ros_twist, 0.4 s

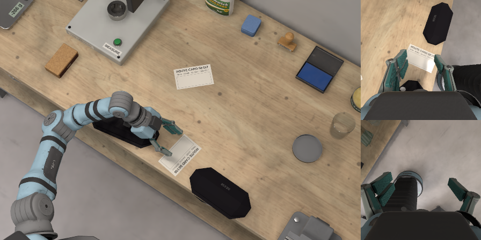R 552 -212 920, 0 0 -100, 0 -100 0, 120. L 450 385 1009, 53 -32 -78, -49 -87 3, 64. Camera 400 -216 2759, 5 35 -93, 98 -19 -2

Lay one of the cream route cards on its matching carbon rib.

right_twist: {linear: {x: 0.000, y: 0.000, z: 0.000}, angular: {x: 0.00, y: 0.00, z: 0.00}}
right_gripper: {position: 0.120}
left_twist: {linear: {x: 0.062, y: -0.030, z: -0.106}, angular: {x: 0.05, y: 0.01, z: -0.03}}
left_gripper: {position: 0.000}
